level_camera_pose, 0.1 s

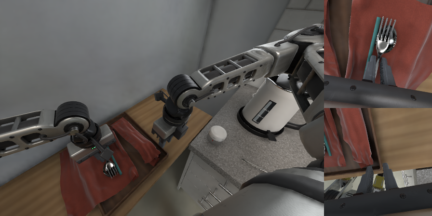R 11 370 210, -18 98 -3, 70 15 70, 22. L -202 418 178, 0 100 0, -77 0 -64, 11. Base. Head -22 45. Camera 448, 0 71 71, 100 0 0
R503592303482598497570515570022 L450605295500600500423500436011 B500500500 E500500

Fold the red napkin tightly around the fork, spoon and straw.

L450604295500600500423500436014
